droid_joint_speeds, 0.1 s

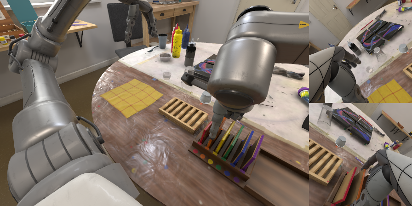R joints 113 22 -74 107 -103 93 -74, 432 141 104, 0 0 -100, 100 5 0, 59, tips 10 -1 134, 16 99 135, 7 48 68, -11 47 60. L joints 8 92 41 120 96 -99 34, 445 507 263, 0 0 -100, -100 0 0, 104, tips 9 10 133, 25 -112 135, 7 -113 135, -11 -113 131. Torso joints 456. Base. Head 48 40. Camera 110 66 414, 51 56 -65, 74 -67 0

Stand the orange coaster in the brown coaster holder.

[-0.02, -0.02, -0.02, 0.01, -0.03, -0.01, 0.03, 0.58, 0.000, 0.000, 0.000, 0.000, 0.000, 0.000, 0.000, 0.000, 0.000, 0.000, 0.000, 0.000, 0.00, 0.00, 0.00, 0.00, 0.00, 0.00, 0.00, 0.00, 0.000, 0.000, 0.000, 0.000, 0.000, 0.000, 0.000, 0.000, 0.000, 0.000, 0.000, 0.000, 0.000, 0.000, 0.000, 0.00, 0.00, 0.00]
